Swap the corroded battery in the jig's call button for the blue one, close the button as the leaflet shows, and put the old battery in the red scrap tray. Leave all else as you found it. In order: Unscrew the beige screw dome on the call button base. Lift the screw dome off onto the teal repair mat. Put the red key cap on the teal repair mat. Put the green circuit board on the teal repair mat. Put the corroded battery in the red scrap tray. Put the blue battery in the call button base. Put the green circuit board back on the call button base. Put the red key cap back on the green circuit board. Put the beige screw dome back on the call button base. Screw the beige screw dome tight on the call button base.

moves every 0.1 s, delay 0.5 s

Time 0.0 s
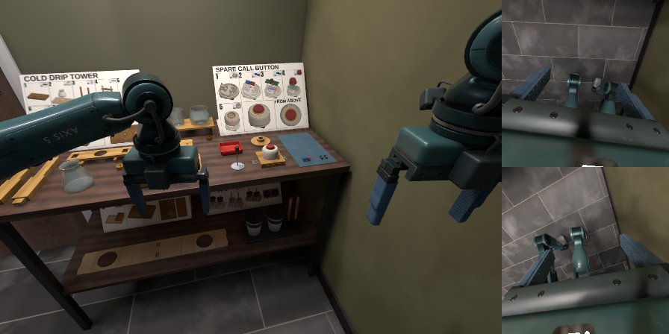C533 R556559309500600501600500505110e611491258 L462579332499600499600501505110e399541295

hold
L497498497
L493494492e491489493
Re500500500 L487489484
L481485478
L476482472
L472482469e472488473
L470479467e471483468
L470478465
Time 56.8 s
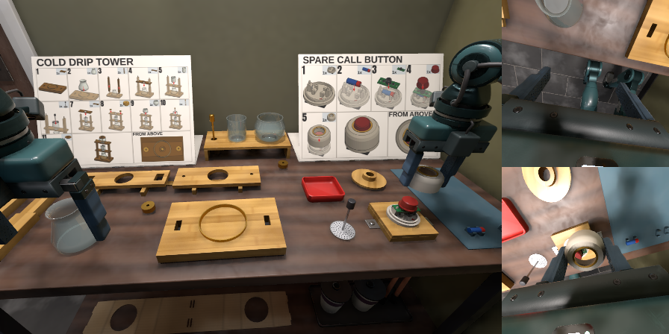C534 R584570342500600501599500488057e617513273 L436561300499600499600501505110e374532267

R510500509501517500500
R510500509500517500500
R511501510500517500500
R511502510500518500500
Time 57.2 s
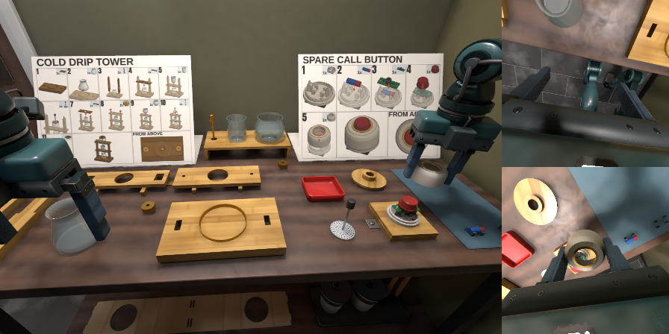C534 R589570346500600500593500463057e616513275 L436561300499600499600501505110e374532267

R511503510500518500500
R512506511500517499500
R513509512500517499500
R513510512501517500500
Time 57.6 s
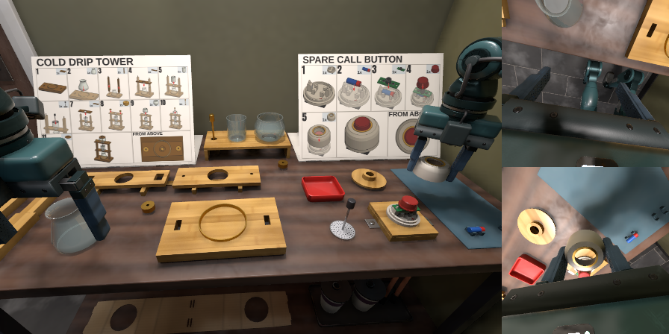C534 R594570350500600501580500441057e614512277 L435560300499600499600501505110e374532267

R513510512501517500500
R513510512500517500500
R513510513500517500500
R513510513500518500500e495509511
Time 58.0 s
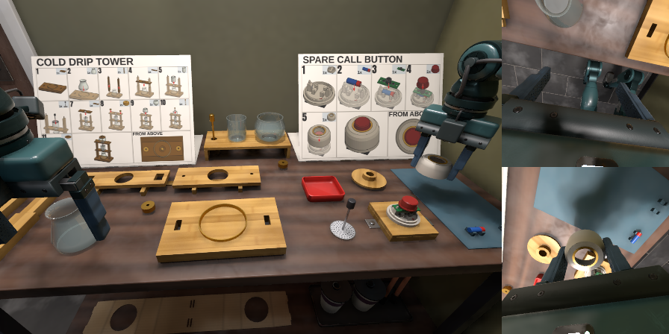C534 R599573355501600500562500422057e612513280 L436560300499600499600501505110e374532267

R512509512500518500500
R513510512500517500500
R513511512501517500500
R512512511501515499500
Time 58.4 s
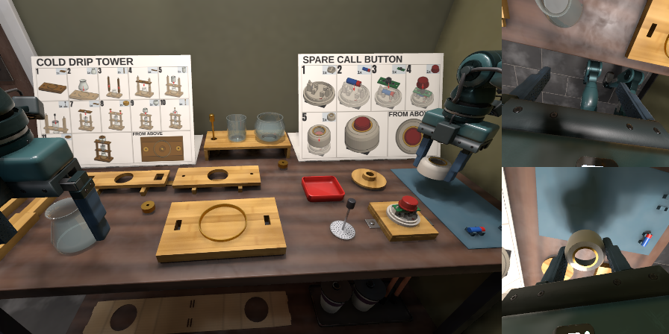C534 R604577360500600500541500409057e609515285 L436560300499600499600501505110e374532267

R510514509500512499500
R506515505500507500500
R502514502
R500508500
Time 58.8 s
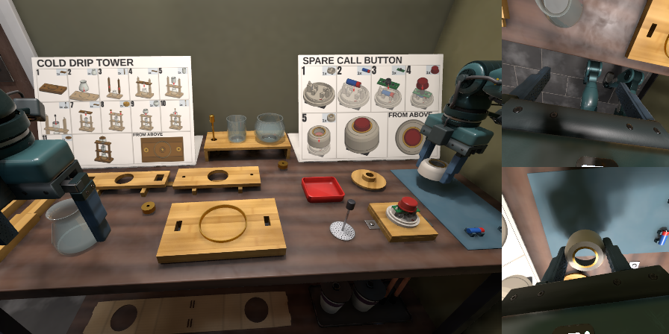C534 R610581366500600500517500401057e608519291 L436560300499600499600501506110e375531265

hold
hold
hold
R500501500
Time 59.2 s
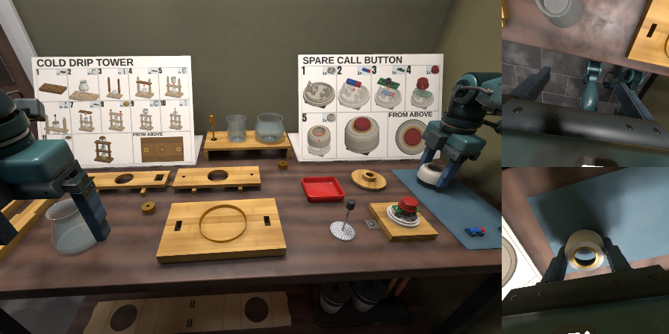C534 R613587368501600501505500400057e606522294 L436560300499600499600501506110e375531265

R500502500
R500503500
R500504499
R500504499
hold
R500501500
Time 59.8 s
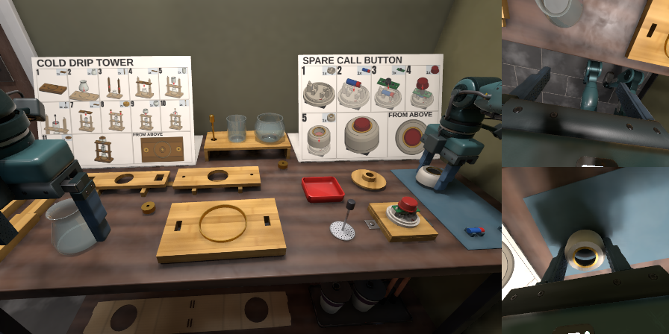C534 R613588369501600501506501400057e606523294 L436560300499600499600501506110e375531265

hold
hold
R500500500500500500517
hold
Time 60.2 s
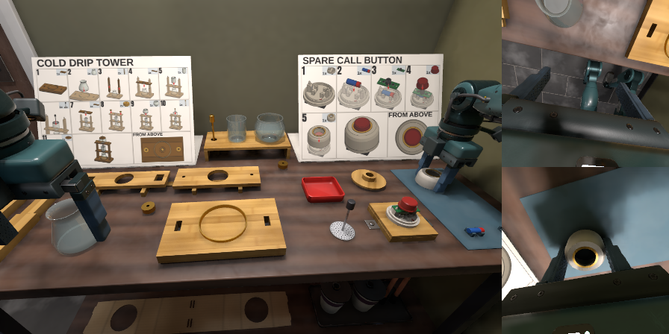C534 R613590368501600501506501400057e606523294 L436560300499600499600501506110e375531265

hold
hold
hold
hold
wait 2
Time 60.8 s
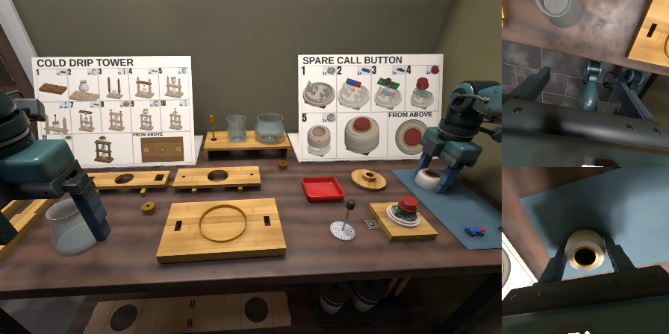C534 R613590368501600501506500400072e606523294 L436560300499600499600501506110e375531265

R500494501
R500485501
R499474501
R498468499500500500503
R490472491
R482480481500500500493
R477484476
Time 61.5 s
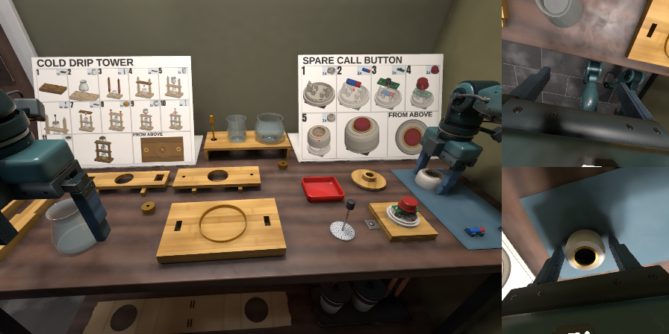C534 R613588368501600500506500400074e606522294 L436560300499600499600501506110e375531265

R476487476500500500491
R475492476
R475496476499500500496
R474499476
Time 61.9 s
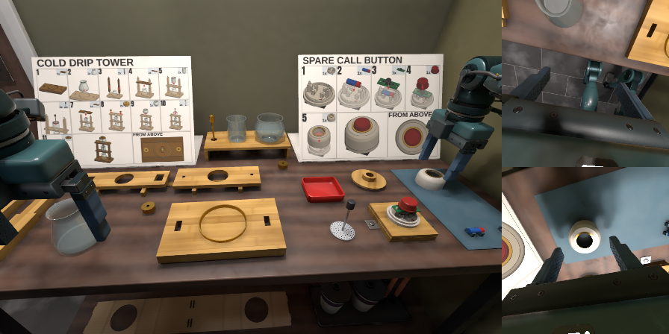C534 R610576366501600501506501400077e608515289 L436560300499600499600501506110e375531265

R474500476499500501495
R472500476
R472501476500500500495
R472502476
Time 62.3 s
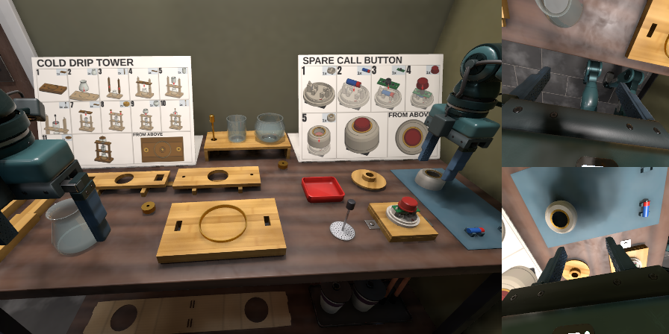C534 R600572356501600501506501400062e613509281 L436560300499600499600501506110e375531265

R474502476
R479500480
R485500485
R492500492
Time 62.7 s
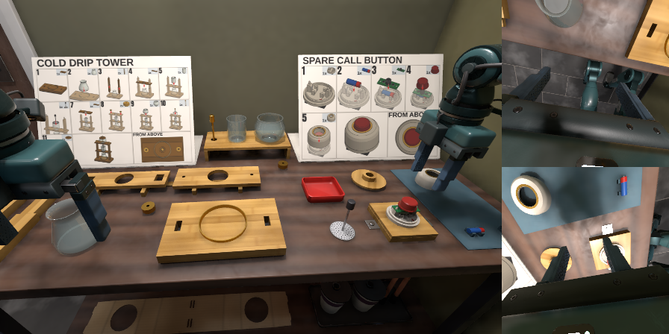C534 R588572346501600501506501400053e615507275 L436560300499600499600501506110e375531265

R497500498499500501503
hold
R500500500500500500495
hold
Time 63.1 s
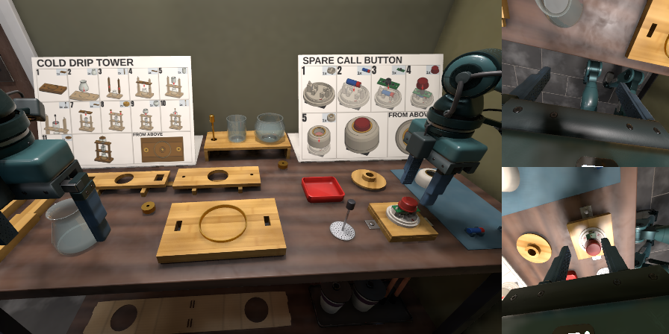C534 R579572336501600501506501400052e616505272 L436560300499600499600501506110e375531265

hold
hold
R500502500
R500504499500500500494
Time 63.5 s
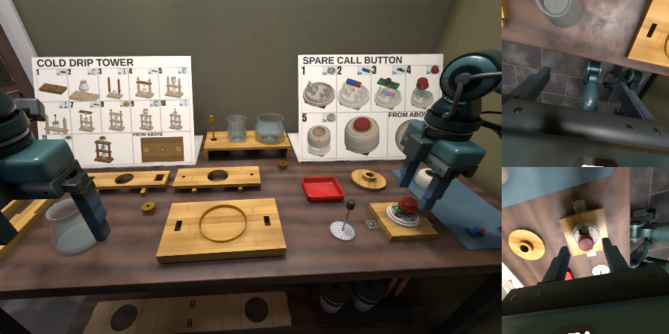C534 R577572335500600500506500400055e616505272 L436560300499600499600501506110e375531265

R500507499
R500508499500500500496
R500509499
R500509499
R500508499
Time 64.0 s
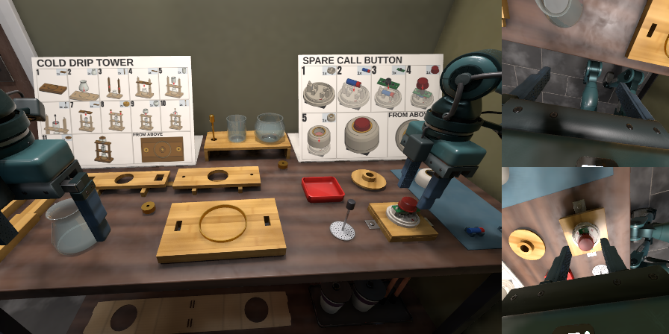C534 R577572335501600501506500400045e616505272 L436560300499600499600501506110e375531265

R500505500
R500502500
R500501500500500500503
hold
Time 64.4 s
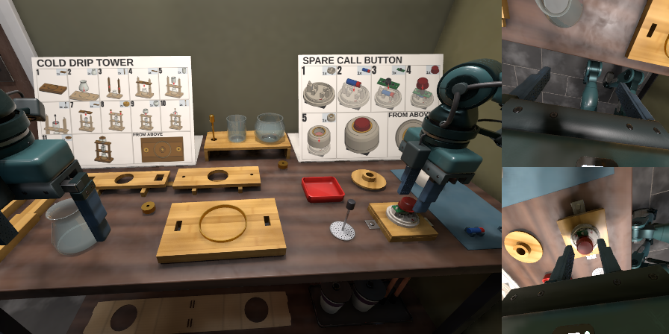C534 R577576334501600500506500400040e616506272 L436560300499600499600501506110e375531265

hold
hold
R499500500500500500503
R499500500500500500495
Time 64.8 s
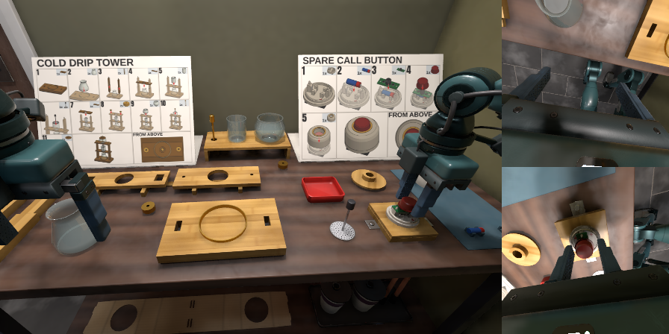C534 R577578334501600501506500400040e616506273 L436560300499600499600501506110e375531265

hold
hold
R500499501500500500496
R500498501
R500498501500500500495
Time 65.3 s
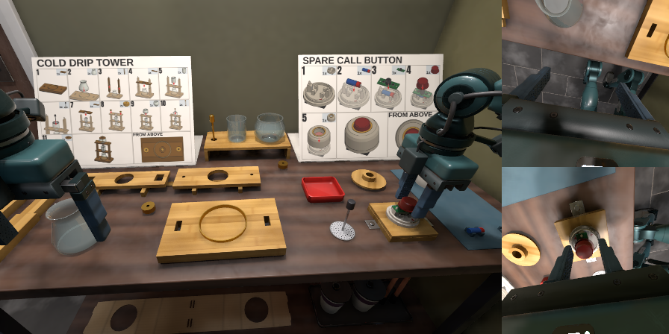C534 R577578334501600501505500400039e616506273 L436560300499600499600501506110e375531265

hold
R500500500500500500495
hold
R500500500500500500495
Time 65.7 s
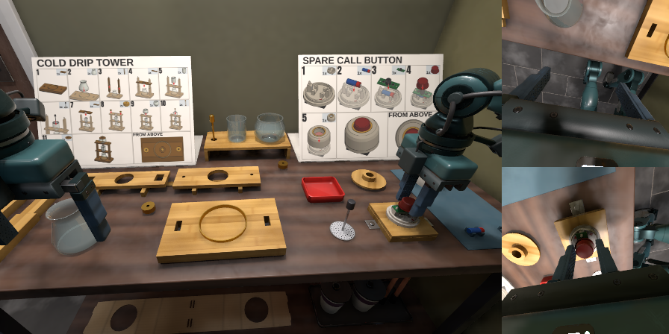C534 R577578335501600500505500400034e616506273 L436560300499600499600501506110e375531265

hold
hold
hold
hold
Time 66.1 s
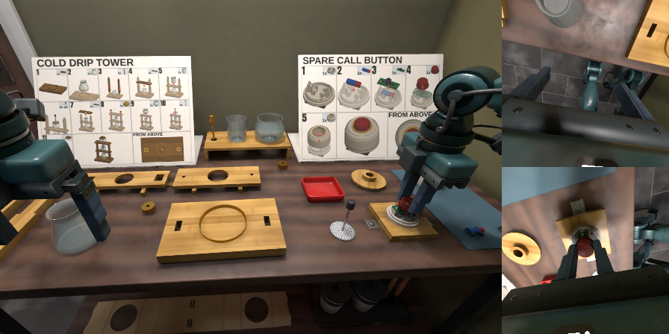C534 R577577335501600500506500400026e616506273 L436560300499600499600501506110e375531265

hold
R500499500
R500498500
R500496499
R500496499
R500497500
R500497500
R500497500
R500497500
R500498500
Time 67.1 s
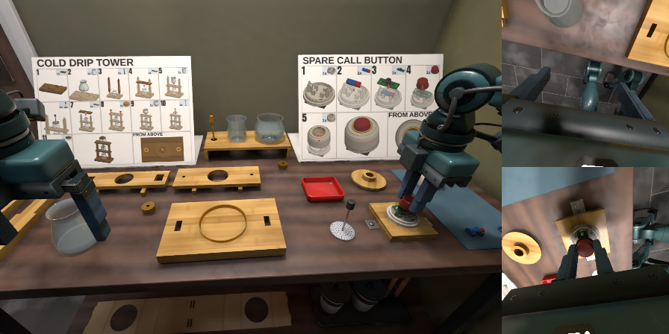C534 R577576334501600501506500400026e616506272 L436560300499600499600501506110e375531265

hold
hold
hold
R500494500
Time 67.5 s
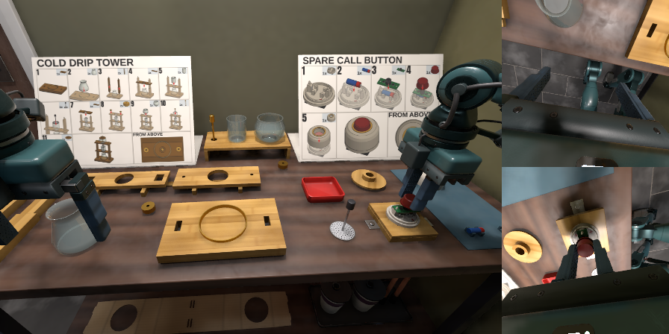C534 R577575334501600500506500400026e616505272 L436560300499600499600501506110e375531265

R502489501
R509491505
R517498509
R522502511
R523503511
R523502511
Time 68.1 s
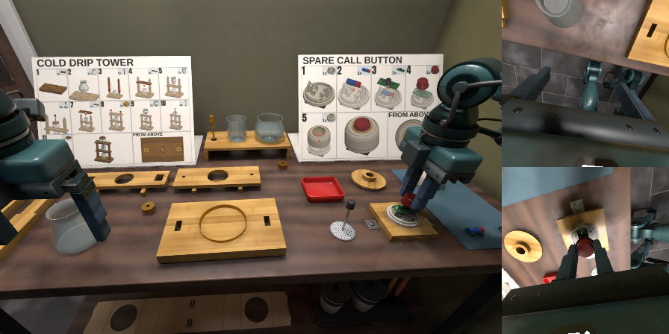C534 R577573334501600500505500400026e616505272 L436560300499600499600501506110e375531265

R523502511
R522503511
R521505511
R519510511
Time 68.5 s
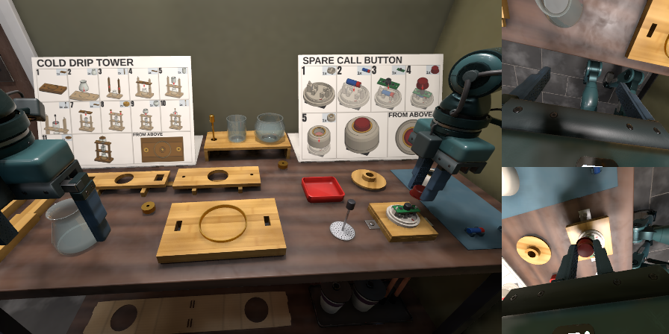C534 R584572338501600500506500400026e617506272 L436560300499600499600501506110e375531265

R518516510
R518518509
R517518508
R514518507e501512505
